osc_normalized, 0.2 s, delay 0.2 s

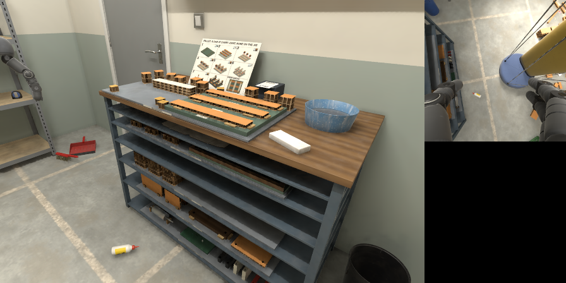R 417 1 1056, -18 -30 -94, -88 47 2, 135, tips 0 -79 177, 15 78 178, -15 78 178. Base. Camera 104 -828 1267, 79 40 -46, 46 -89 1

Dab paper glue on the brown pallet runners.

[0.315, 0.082, -0.091, -0.005, 0.001, -0.521, -0.43, 0.000, 0.021, -0.001, 0.000, -0.044, -0.001, 0.000, -0.037, -0.001, 0.002, 0.000, 0.001]
